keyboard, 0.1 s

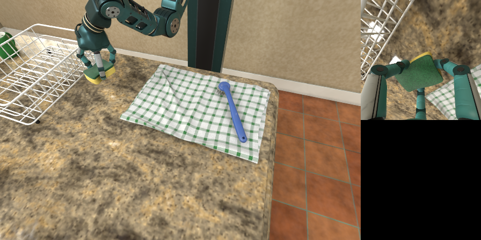R -300 413 563, -14 99 -1, 98 14 -13, 58, tips 0 -36 153, 33 19 153, -33 19 153. Camera 498, -3 79 61, 100 4 0

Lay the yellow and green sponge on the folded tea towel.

> d2 s1 x15
